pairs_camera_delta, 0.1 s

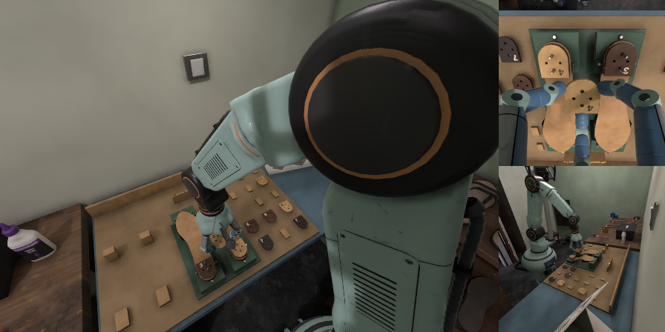R -87 206 596, 1 73 68, -100 2 -1, 44, tips 0 -30 146, 27 15 146, -25 14 146. Base. Camera 676, 0 -73 -68

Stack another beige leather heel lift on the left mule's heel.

position x=-29 y=+25 z=-26 rotation rx=-0.5 ry=-0.3 rz=-0.2 grip=-15 thumb thumb_x=+0 thumb_y=+8 thumb_z=-2 index index_x=-10 index_y=-6 index_z=-3 middle middle_x=+10 middle_y=-5 middle_z=-3 | base forward=+0 left=+0 turn_left=+0.0
